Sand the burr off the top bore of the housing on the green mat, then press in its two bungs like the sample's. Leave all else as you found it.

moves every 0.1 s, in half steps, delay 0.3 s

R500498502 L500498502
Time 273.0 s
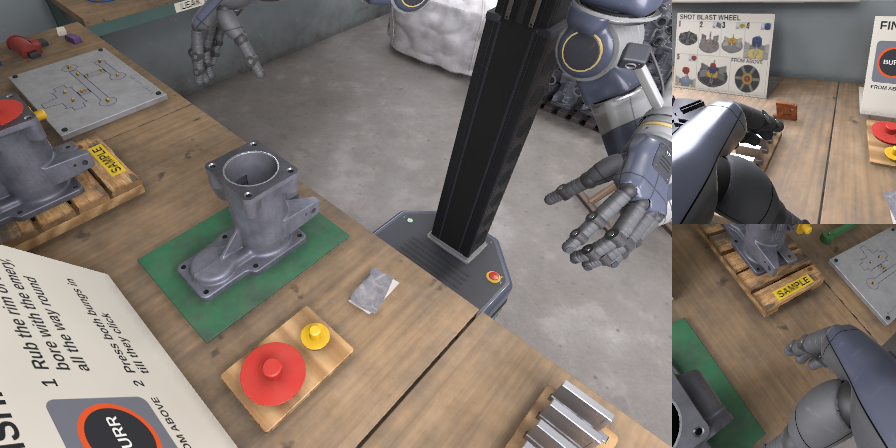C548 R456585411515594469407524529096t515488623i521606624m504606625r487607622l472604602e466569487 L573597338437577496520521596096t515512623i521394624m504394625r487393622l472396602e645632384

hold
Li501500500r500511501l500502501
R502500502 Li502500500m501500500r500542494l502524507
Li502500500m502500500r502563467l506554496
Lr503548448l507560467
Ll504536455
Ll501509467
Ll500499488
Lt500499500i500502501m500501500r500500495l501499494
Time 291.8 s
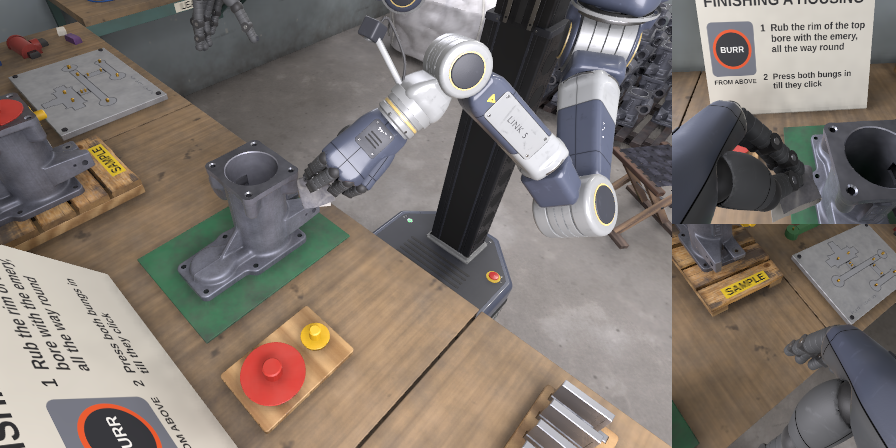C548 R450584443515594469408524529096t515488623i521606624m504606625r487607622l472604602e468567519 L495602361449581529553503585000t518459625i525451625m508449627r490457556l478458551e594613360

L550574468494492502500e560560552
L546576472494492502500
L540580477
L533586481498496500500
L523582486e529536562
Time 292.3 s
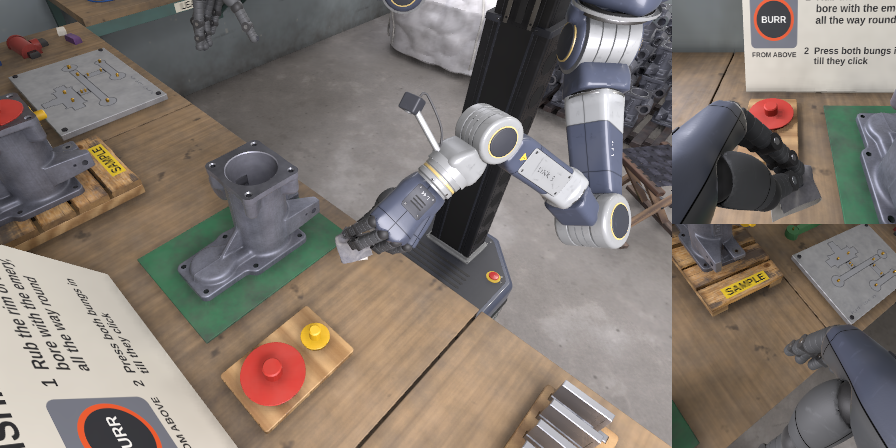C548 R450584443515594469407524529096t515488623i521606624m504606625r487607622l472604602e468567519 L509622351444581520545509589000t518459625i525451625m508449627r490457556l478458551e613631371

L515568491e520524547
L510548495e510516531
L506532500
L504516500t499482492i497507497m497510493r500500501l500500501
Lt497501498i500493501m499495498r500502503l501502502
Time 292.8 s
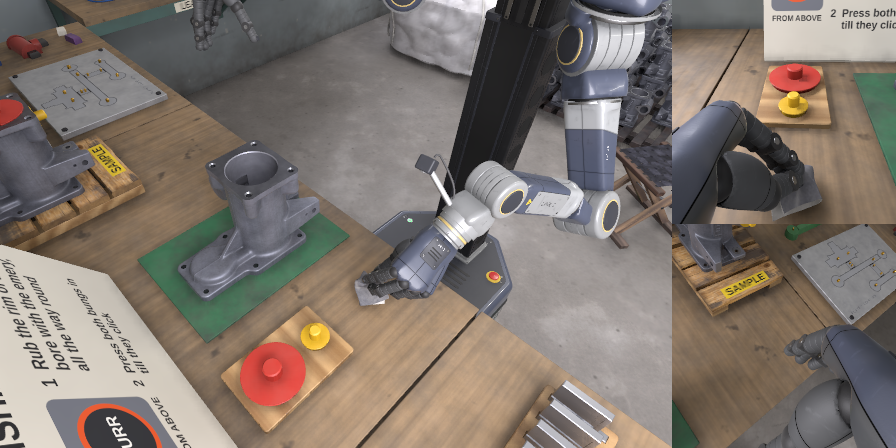C548 R450584443515594469407524529096t515488623i521606624m504606625r487607622l472604602e468567519 L517644347443580517542511590000t518459625i525451625m508449627r490457556l478458551e622643388

L502508500t497523501i501475502m500480500r500501505l501502505
Lt497531501i500471501m501471500r500501505l501502507
Lt498528500i499477498m499471499
Lt499515499i498487498m498477498r500500502l500500503
Lt497510499i499495499m499492499r500500502l500500502
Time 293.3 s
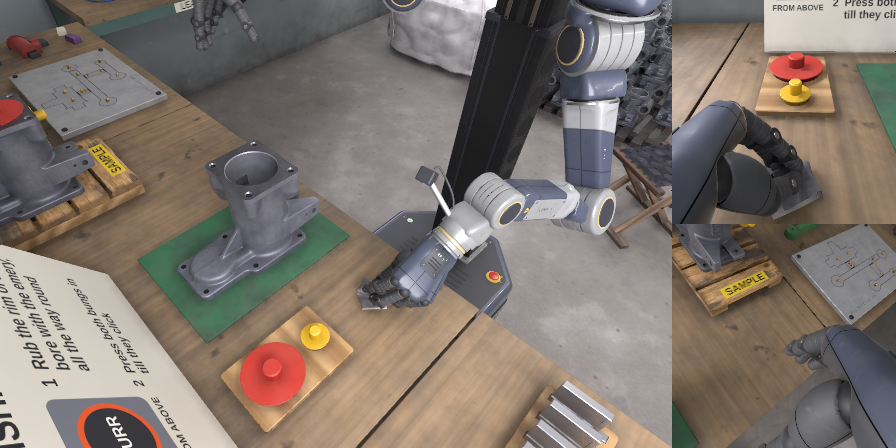C548 R450584443515594469407524529096t515488623i521606624m504606625r487607622l472604602e468567519 L517648347443580516542511590005t517463624i525442626m507444625r490459559l479460553e622644392

Lt496508499m500502500
Lt496508500m500505501r500500502
Lt496507500m500504501
Lt495506500r500501501
Lt495505500r500501501
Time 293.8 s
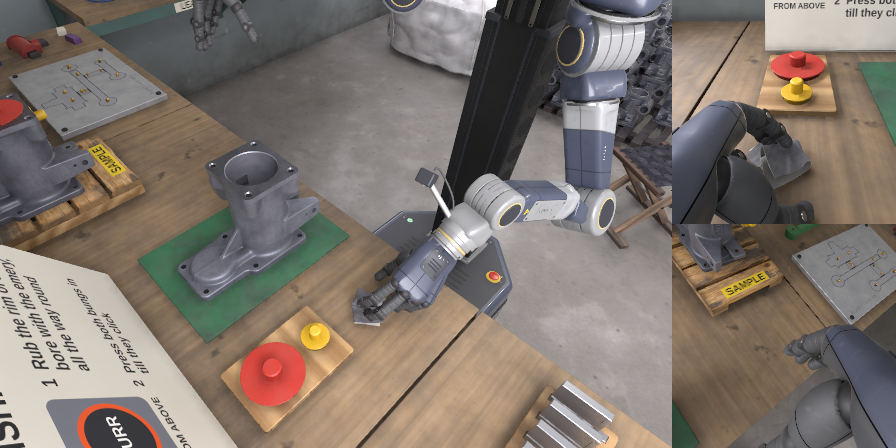C548 R450584443515594469407524529096t515488623i521606624m504606625r487607622l472604602e468567519 L517648346443580517542511590057t517488624i524418625m506414624r490459564l479461559e622644392

hold
Lt494504500
L502490502
L502468502
L500462502t498500500
L500478502t503497501
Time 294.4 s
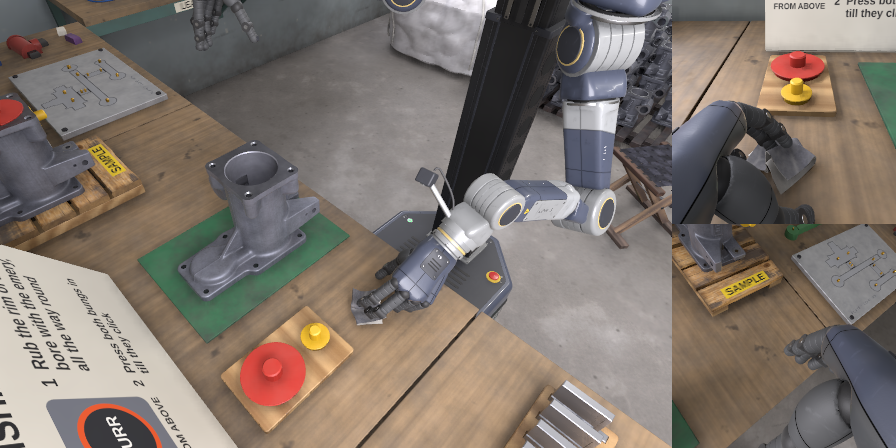C548 R450584443515594469407524529096t515488623i521606624m504606625r487607622l472604602e468567519 L517648346443580517541510590058t516490624i524418625m506418625r490460566l479461560e622644391

Lt503496501
Lt503497500
hold
Li500499501m500501500
Lt500505501i498493501m499512495
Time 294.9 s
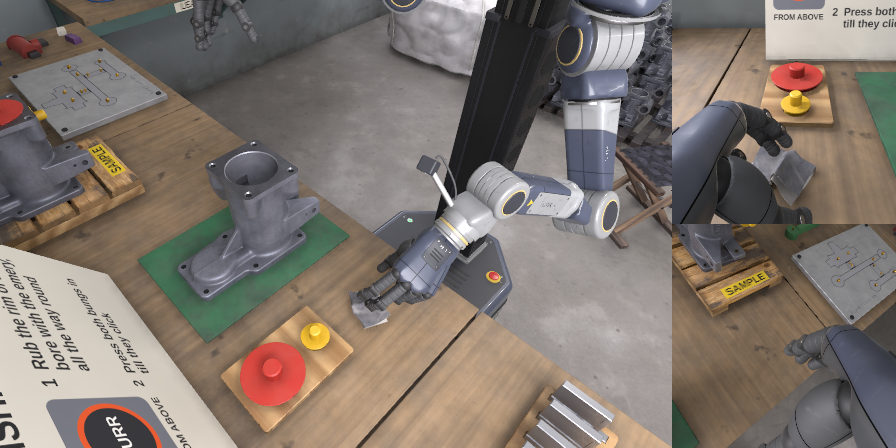C548 R450584443515594469407524529096t515488623i521606624m504606625r487607622l472604602e468567519 L517642346443581517542511590057t514490625i524418625m506418625r490460566l479461560e621643388

Lt500514501i495485501m499530480
Lt500519499i494481498m500534462
Lt500517498i494486497m501523461
hold
Lm501502490
Lm500500495
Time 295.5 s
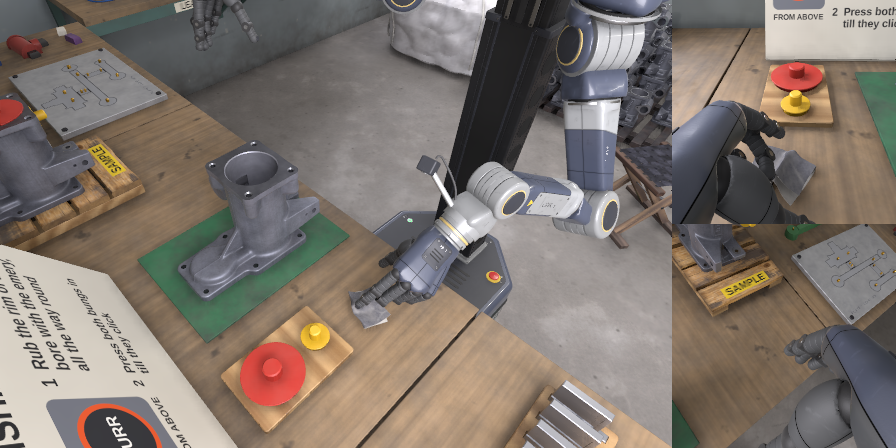C548 R450584443515594469407524529096t515488623i521606624m504606625r487607622l472604602e468567519 L517642346443581517542511590064t515505625i518399625m505453594r490460566l479461560e621643388

Lm500499496
L502498498502496500500t500495501i500504501
L500498494502488500500m500500499
L497500492504480500500t500491501i500508501
L497500490506474500500t500493501i500507501
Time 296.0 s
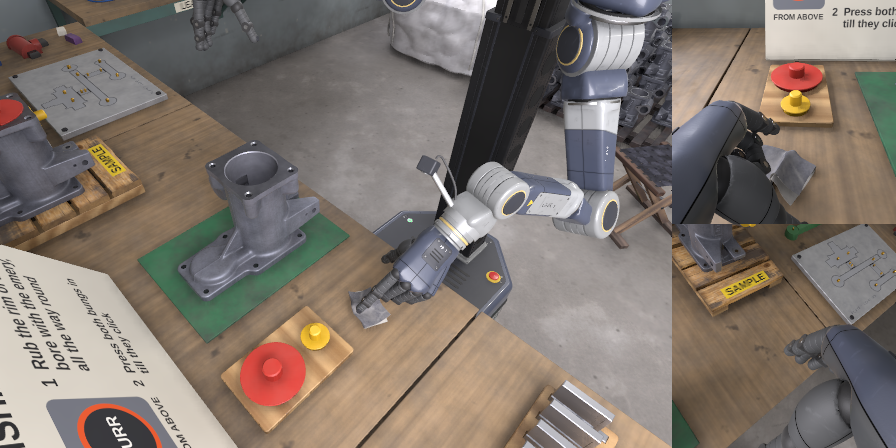C548 R450584443515594469407524529096t515488623i521606624m504606625r487607622l472604602e468567519 L517642346443581517541510591072t515512623i515395624m506456575r490460566l479461560e621643388

L497498488506470500500t500487500i500513500
L497498490506470500500t500488500i500512500
L497498488506470500500t500490500i500511500e477492484
L495498488506472498500t500489500i500511500
L495500490506474498500t500495500i500505500m500500499l500500499
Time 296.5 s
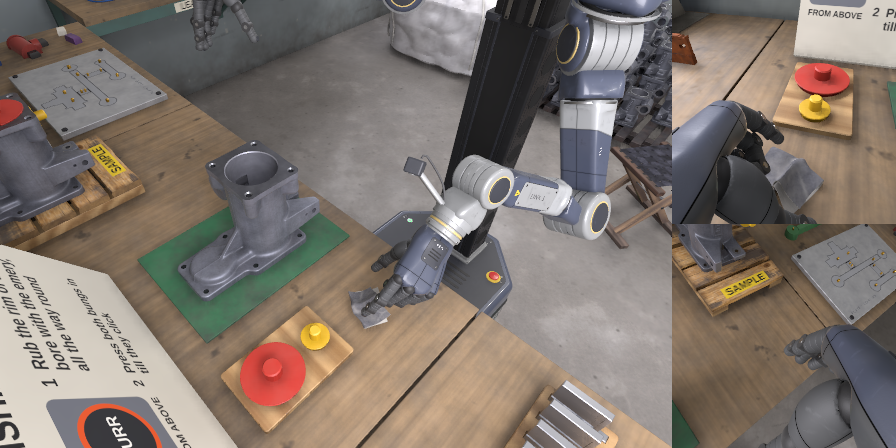C548 R450584443515594469407524529096t515488623i521606624m504606625r487607622l472604602e468567519 L516642343441580508520505598048t515497625i515410626m506456574r490460566l479461560e617643388

L497498492504480500500t500500499m500500499l500499500
L500498496502486500500t500494500i500505500m500500501l500499500
Lt500497500m500500501l500500501
Lt500496500i499505500l500501500
Lt500496500
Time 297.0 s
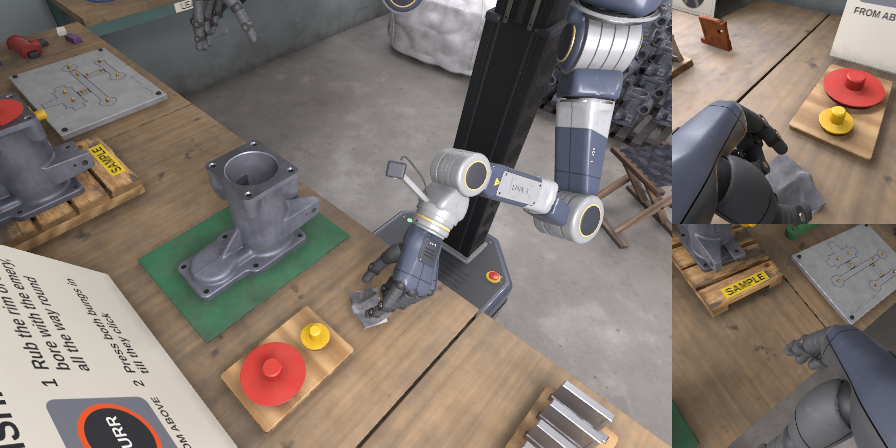C548 R450584443515594469407524529096t515488623i521606624m504606625r487607622l472604602e468567519 L515642340441581498497500600033t515487624i515421625m506456574r490460566l479461559e611641384

Lt500496500i500502500
Lt501495499i501507499m500500499
L502510500498500500500t500498500i500501500
L500528498494500500500
L500536500492500501500m500500501
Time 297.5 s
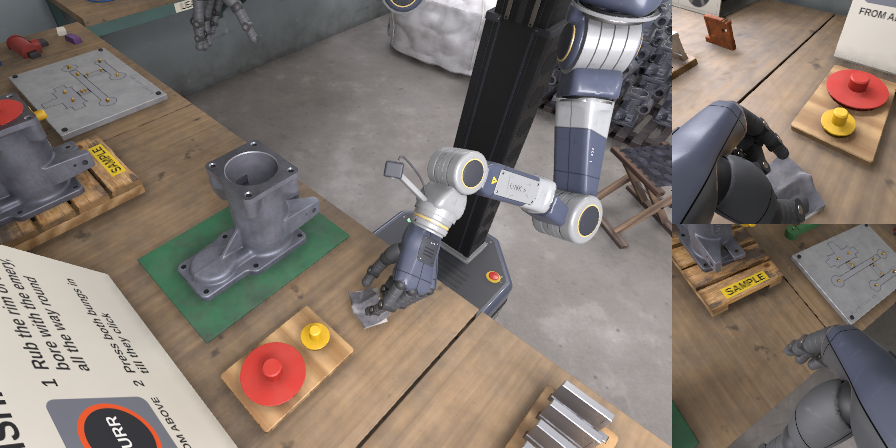C548 R450584443515594469407524529096t515488623i521606624m504606625r487607622l472604602e468567519 L514642340441581497496500600023t515480624i515427626m506457575r490460566l479461560e610641384

L502528500
L502516502
L502508502
L502508502500506498500
L502506504500516498500
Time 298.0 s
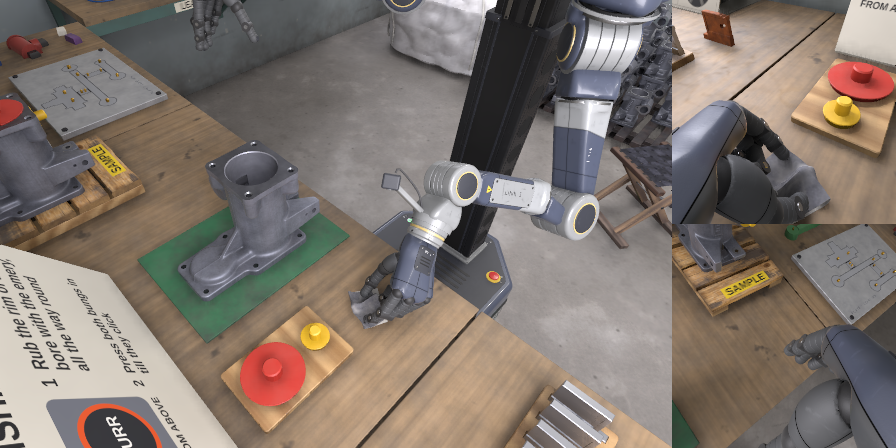C548 R450584443515594469407524529096t515488623i521606624m504606625r487607622l472604602e468567519 L514648340441580494496505600021t516478624i515428626m506457575r490460566l479461560e612644389

L505506508500524498500t496502500e522498498
L507506510500530500500
L509506511500534500500t494504501
L509506511502534498500t493505501
L507506512502534498500t492506501
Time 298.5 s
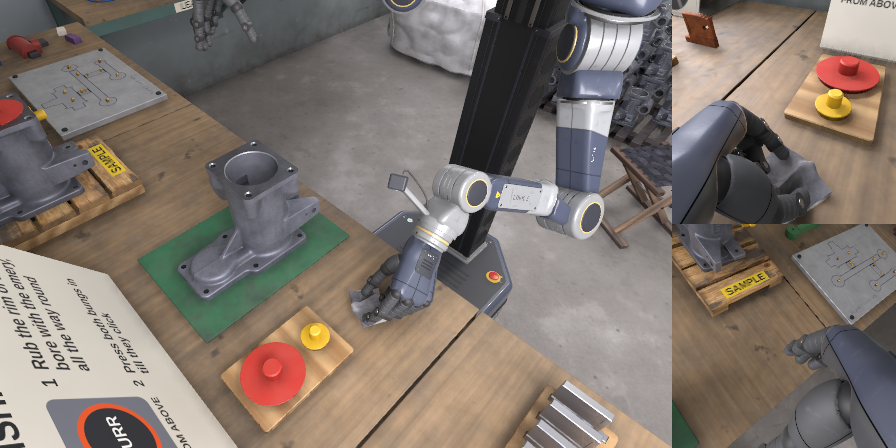C548 R450584443515594469407524529096t515488623i521606624m504606625r487607622l472604602e468567519 L515649341441581501509505599019t519476624i515428626m506457575r490460566l479461560e614644389

L507506512500536498500t492506500
L507506512500536498500t491507500
L507506510500534500500t491508500
L507506510500534500500t491508500e520482474
L507506512500536498500t491508500
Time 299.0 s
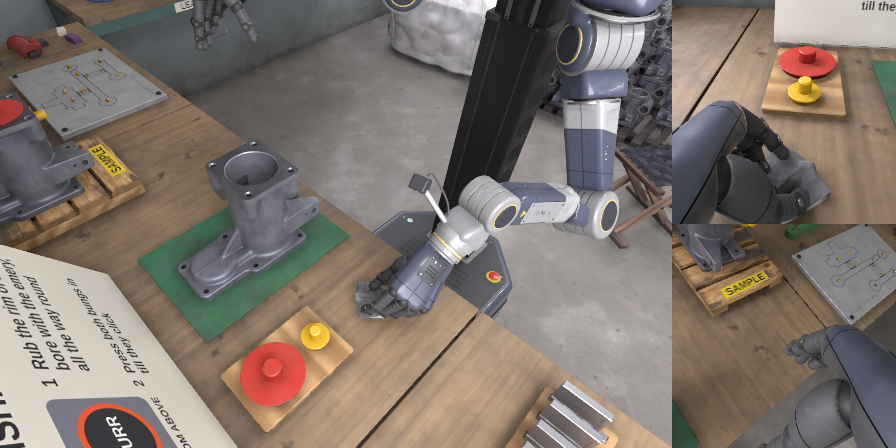C548 R450584443515594469407524529096t515488623i521606624m504606625r487607622l472604602e468567519 L516649344445581520540504592019t518476624i515427626m506457575r490460566l479461560e621642387

L507506510500532498500t491508500
L505506508500526500500t491508500
L504504506498518500500t491508500
L504498504t491508500
L504484502
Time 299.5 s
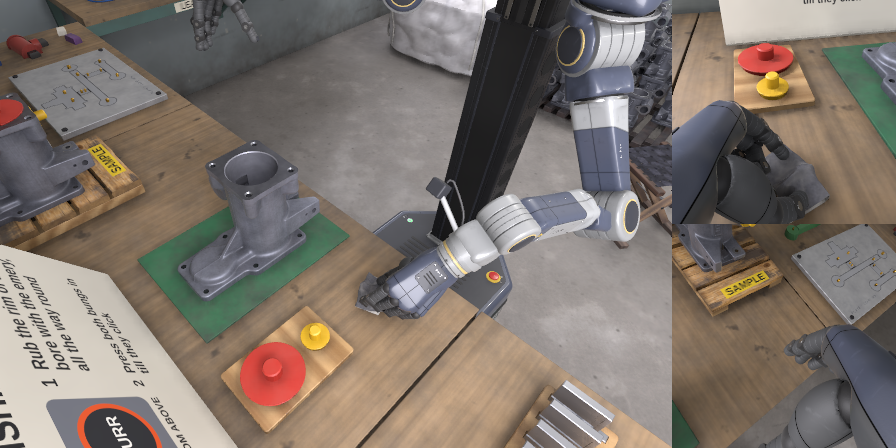C548 R450584443515594469407524529096t515488623i521606624m504606625r487607622l472604602e468567519 L517648347453581536565504576021t516477624i515428626m506457575r490460566l479461560e625638381

L502468502
L502456502t500500501
L502452502t506495501
L502462502t507494500e498480476
L502482502
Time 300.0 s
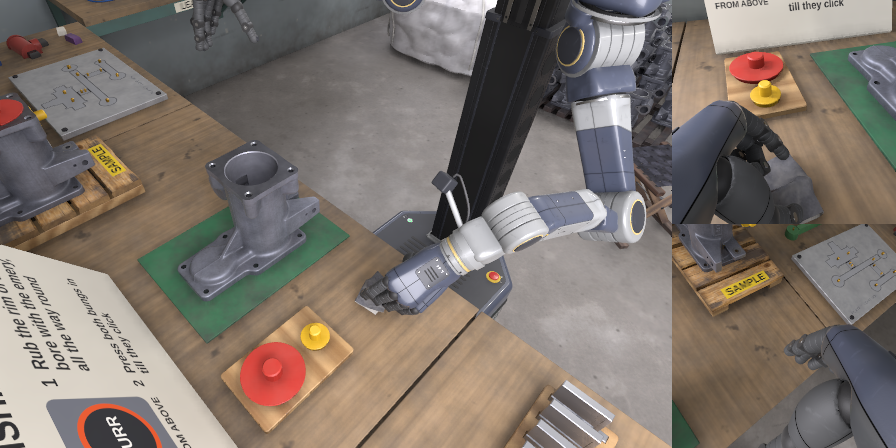C548 R450584442515594469407524529096t515488623i521606624m504606625r487607622l472604602e468567519 L518644347455581538569505572028t507485624i515428626m506457575r490460566l479461560e625635378

hold
hold
L483482483502490500500t501500500
L463468465502478500500t501501500i500499500
L446466452502470500500
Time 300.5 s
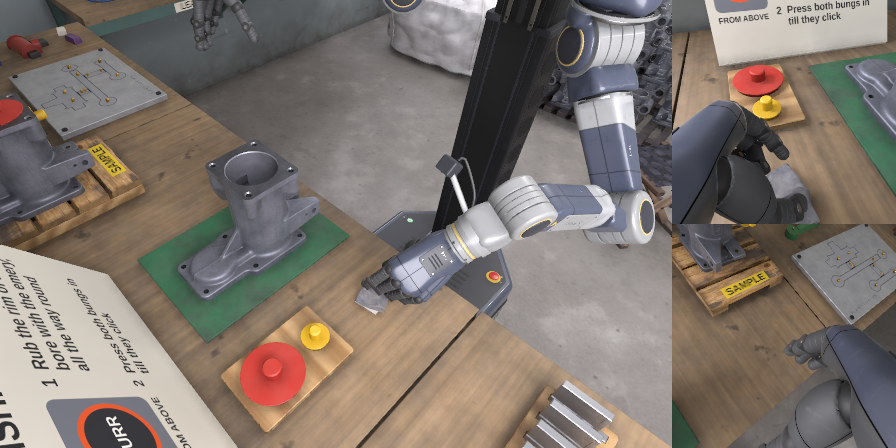C548 R450584443515594469407524529096t515488623i521606624m504606625r487607622l472604602e468567519 L518638347455581538569505572022t514479624i515428626m506457575r490460566l479461560e625632374

L438472443504466502500t500503500i500497500
L429480437504464502500t500502500i500498500e435462467
L427490435502462502500t500503500i500497500e430462473
L427496435502464502500e424464482
L431502435502466502500t500502500e423464488
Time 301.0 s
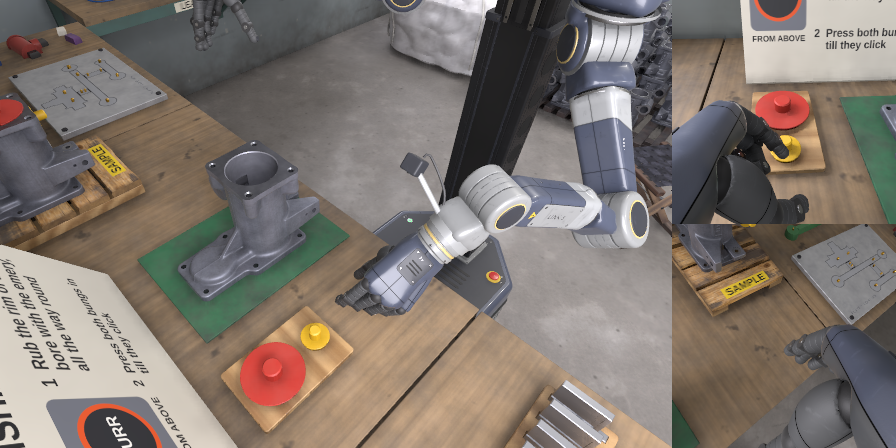C548 R450584442515594469407524529096t515488623i521606624m504606625r487607622l472604602e468567519 L505631335447580529550502587025t515481624i515425626m506457575r490460566l479461560e615626366

L437510441500472502500e429468495
L444522448500478502500e436472501
L459526461500484500500
L474524474500490500500
L489514487
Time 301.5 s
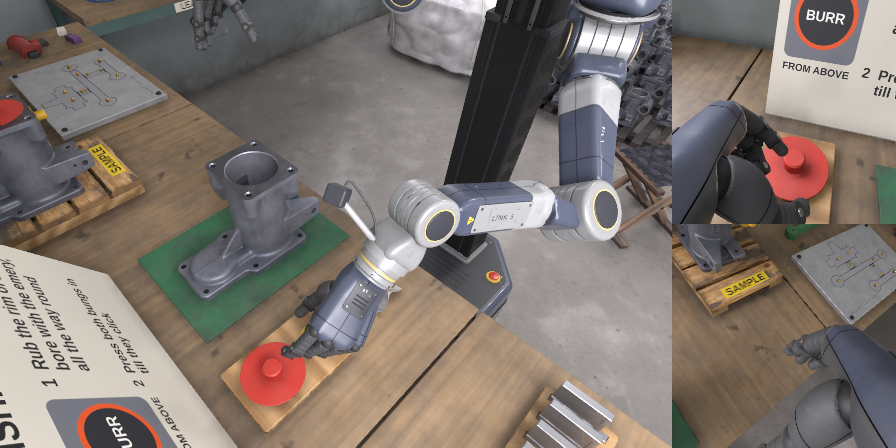C548 R450584443515594469407524529096t515488623i521606624m504606625r487607622l472604602e468567519 L485632317440579514523500597028t515483624i515423626m506457575r490460566l479461560e595616361

hold
L502500500498498500500
hold
L502500502
L502502500
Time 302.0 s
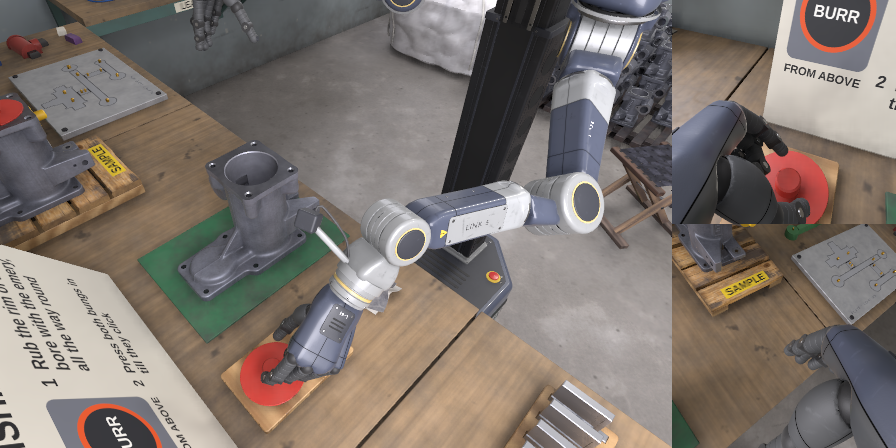C548 R450584443515594469407524529096t515488623i521606624m504606625r487607622l472604602e468567520 L480636312439579511517500599029t515483624i515423626m506457575r490460566l479461560e587613362

L500516496
L498532494
L498534496
L498524500
hold
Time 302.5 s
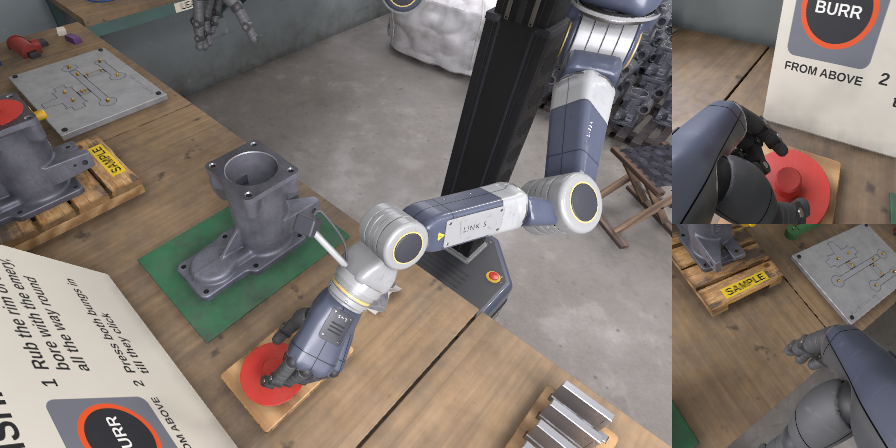C548 R450584443515594469407524529096t515488623i521606624m504606625r487607622l472604602e468567520 L479638311439579510516500599029t515483624i515423626m506457575r490460566l479461560e587613362

L504500500
L504498500
Lt500495500i500506500
hold
Lt500495500i500506500
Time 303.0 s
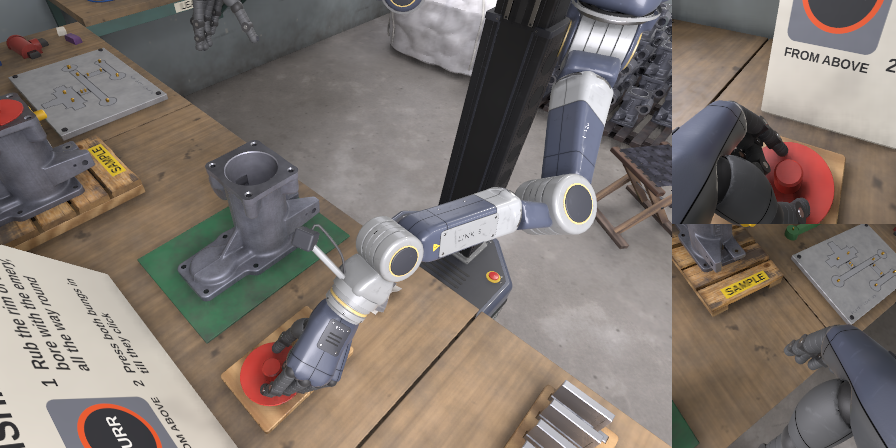C548 R450584443515594469407524529096t515488623i521606624m504606625r487607622l472604602e468567520 L479643310439579510516500599029t515483624i515423626m506457575r490460566l479461560e586615363

Lt500496500i500506500
Lt500496500i500506500
Lt500496500i500506500
Lt500496500i500506500
Lt500496500i500502499
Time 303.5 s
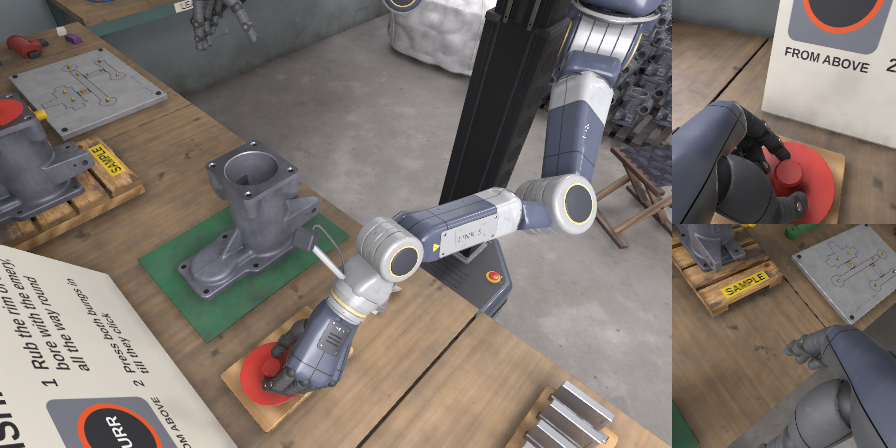C548 R450584443515594469407524529096t515488623i521606624m504606625r487607622l472604602e468567520 L479643310439579510516500599018t515477624i515432626m506457575r490460566l479461560e586615363

Li500506498m500500499
Lt501490497i502513496m500500497r500500498l500499498
Lt501483495i503520494r500500497l501500497
Lt502480494i504521493m500500497l501499497
Lm500500497r500500497l501499497
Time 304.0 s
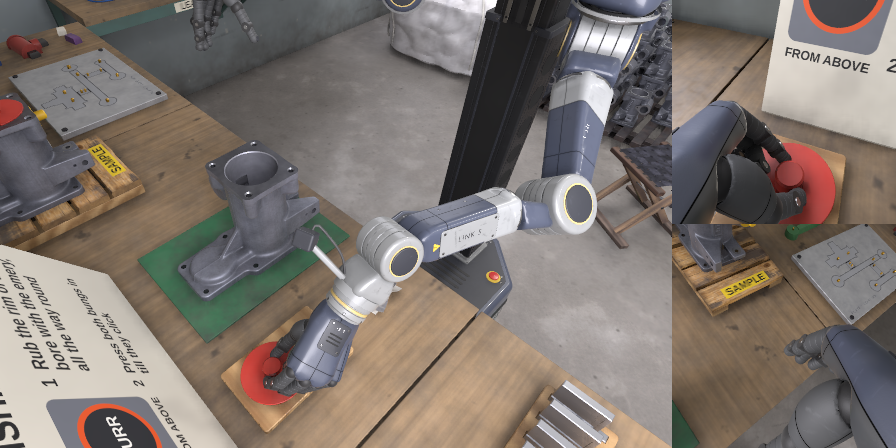C548 R450584443515594469407524529096t515488623i521606624m504606625r487607622l472604602e468567520 L479643310439579510516500599013t515474625i515435625m506456574r490460566l479461559e586615363

Li503520493m500500497r500500497
Lm500500497r500500497l500500498
Lm500500497r500500497l500500498
hold
Lm500500497r500499498l500499498
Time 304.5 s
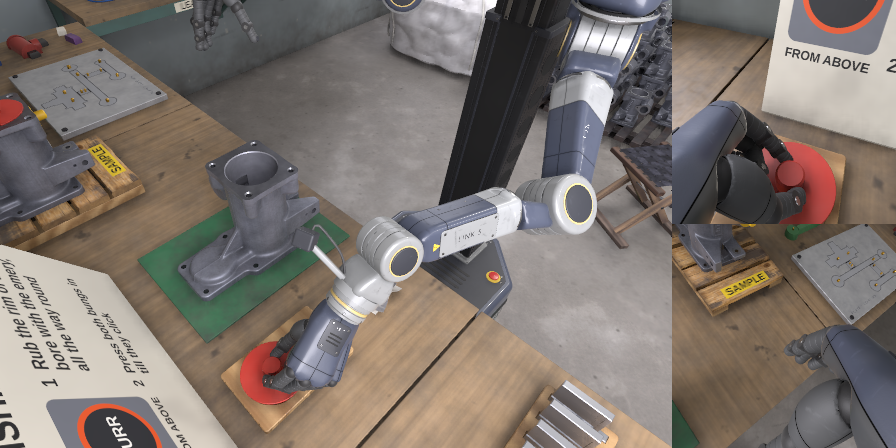C548 R450584443515594469407524529096t515488623i521606624m504606625r487607622l472604602e468567520 L479643310439579510516500599012t515473624i516437626m506456569r490460561l479460555e586615363

hold
Lm500500497r499499498l500499498
hold
hold
Lm500499499r500498499
hold
L502498504
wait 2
L502482502
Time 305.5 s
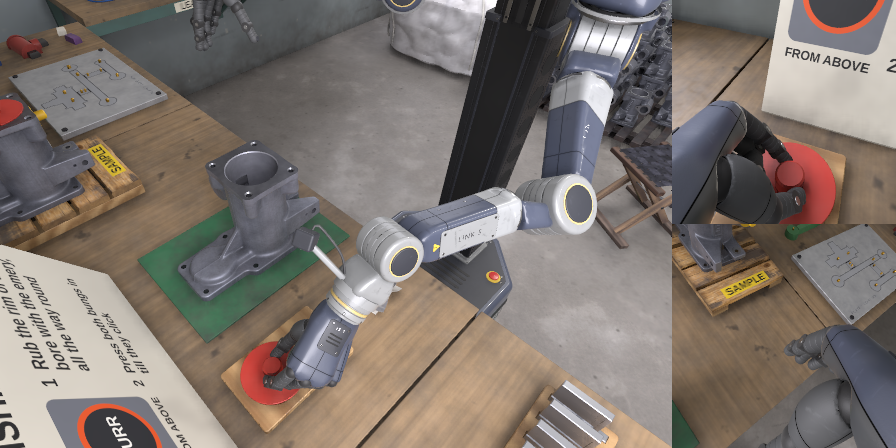C548 R450584443515594469407524529096t515488623i521606624m504606625r487607622l472604602e468567520 L479643310439579510516500599012t515473624i516437625m507455563r490457556l478459551e586615363

L502460502
L500432506500504502500
L501412508500508500500e497462480
L499398510500510500500e494450476
L499394514500512500500
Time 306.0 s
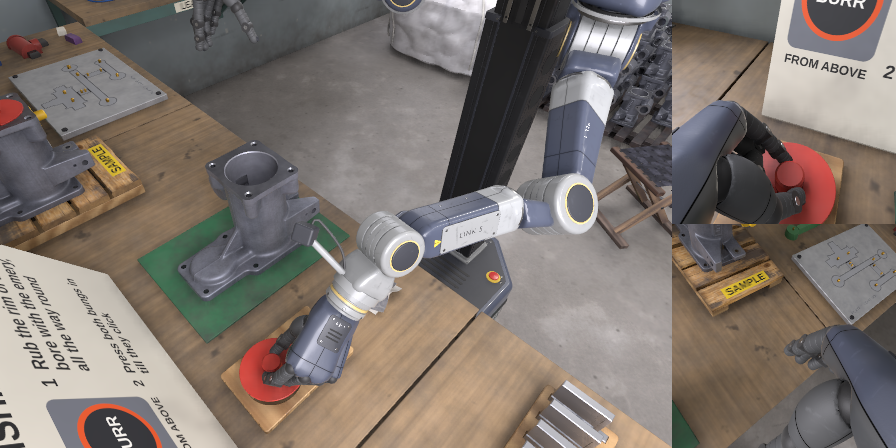C548 R450584443515594469407524529096t515488623i521606624m504606625r487607622l472604602e468567520 L479639311439579510516500599012t515473624i516437625m507455563r490457556l478459551e586614363

L497394516500512500500
L497398516500512500500
L498400526502514500500
L497406540502514500500e487448491
L494418559500514500500
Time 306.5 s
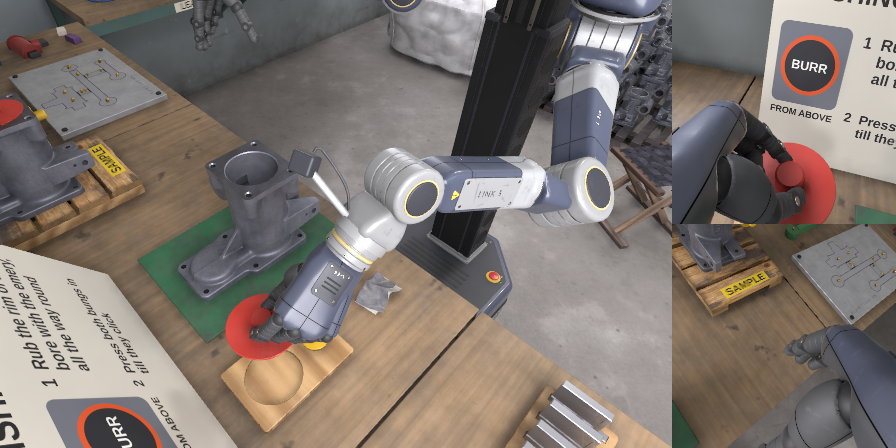C548 R450584443515594469407524529096t515488623i521606624m504606625r487607622l472604602e468567520 L478613314440579515525500597012t515473624i516437625m507455563r490457556l478459551e585602358

L492436575500514500500
L489458591500514500500
L487476599500512500500
L486488603500512500500
L488494603500512500500e481506511
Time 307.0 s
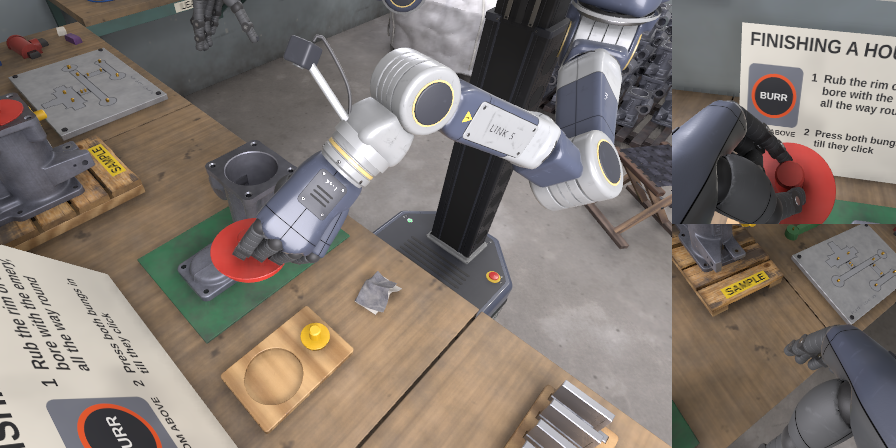C548 R450584443515594469407524529096t515488623i521606624m504606625r487607622l472604602e468567519 L476590327443579523538500593012t515473624i516437625m507455563r490457556l478459551e581591356

L488498603500510500500t504481494e481504511
L486498601500510500500e477500514
L485500599502510500500
L487506591502510500500
L491522567500508500500
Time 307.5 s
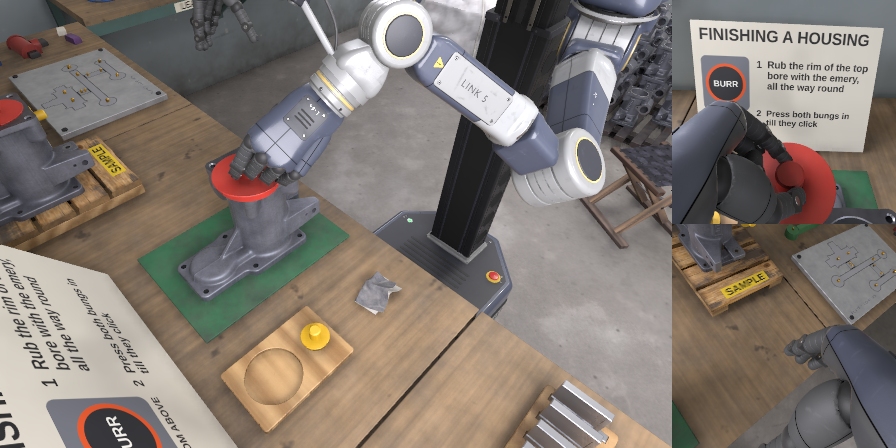C548 R450584443515594469407524529096t515488623i521606624m504606625r487607622l472604602e468567519 L471586355446579529547500588012t515473624i516437625m507455563r490457556l478459551e577592359

L497536542500506500500t501481494
L501540518
L502532506
L504516500
hold
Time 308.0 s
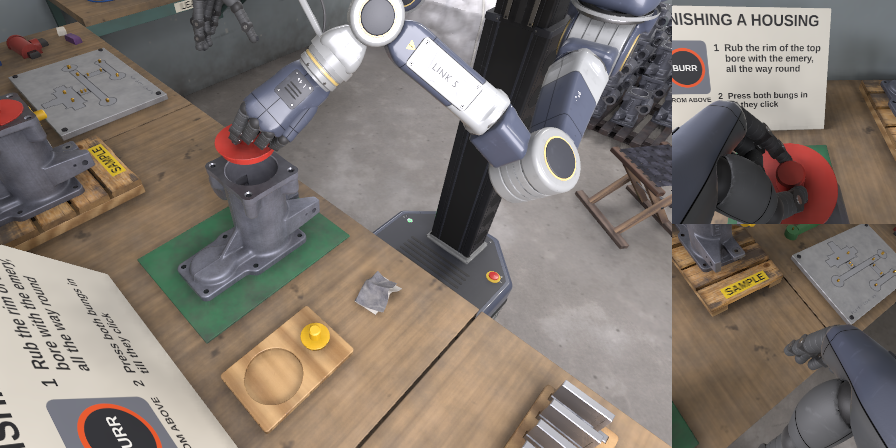C548 R450585443515594469408524529096t515488623i521606624m504606625r487607622l472604602e468567520 L468591376448579533554500584012t517473624i516437625m507455563r490457556l478459551e571596363

Lt500481494
hold
hold
hold
L504498498
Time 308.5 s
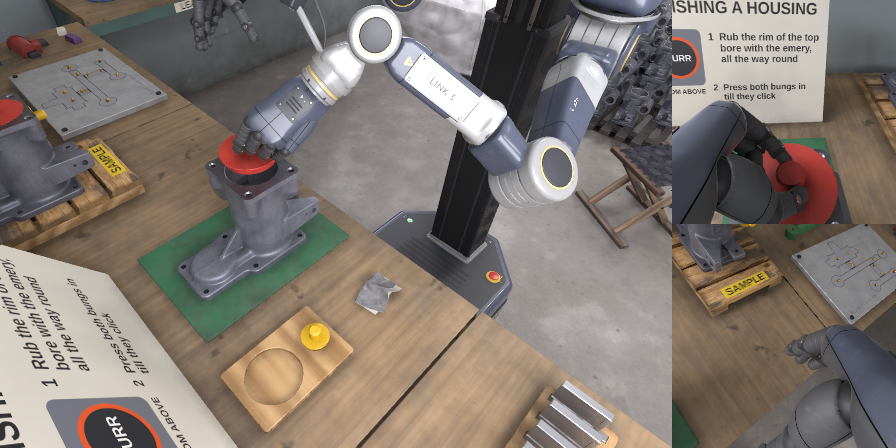C548 R450584443515594469407524529096t515488623i521606624m504606625r487607622l472604602e468567520 L468595377448579534554500584012t517473624i516437625m507455563r490457556l478459551e572599363

hold
hold
hold
L502510496489500509500e514510495
L502520494477498516500
L504518498477498514500
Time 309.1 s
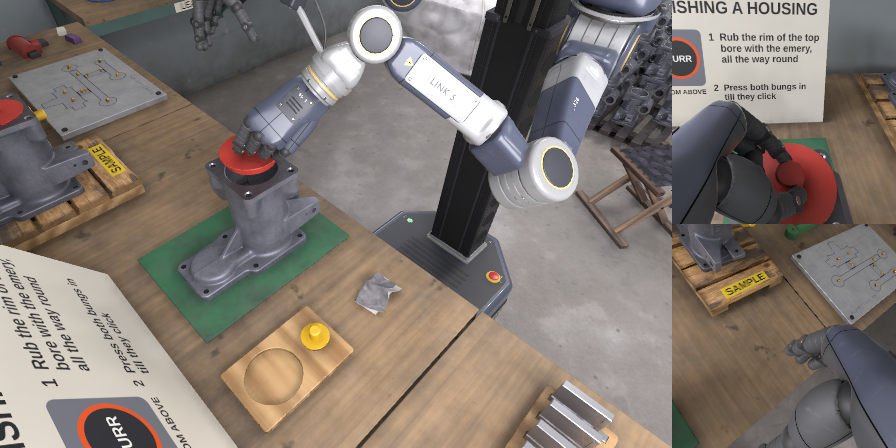C548 R450584443515594469407524529096t515488623i521606624m504606625r487607622l472604602e468567520 L468595377448579534554500584012t516473624i516437625m507455563r490457556l478459551e572599363

L506512506483500511500
L509506509
L509502509
L509502509
L509502509
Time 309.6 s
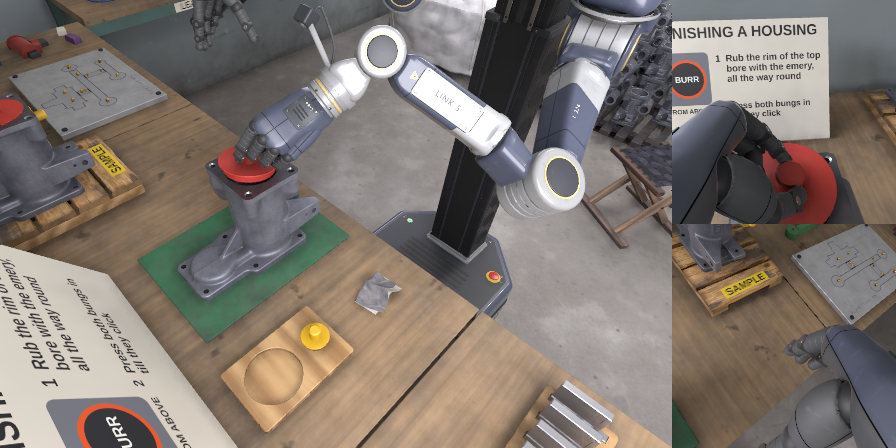C548 R450584443515594469407524529096t515488623i521606624m504606625r487607622l472604602e468567520 L468599376441578521553518583012t516473624i516437625m507455563r490457556l478459551e577604363

L506504506506500496500
L502508502513502491500t500483495
L500508500517502489500
L500508498519502487500
L500508498513500491500
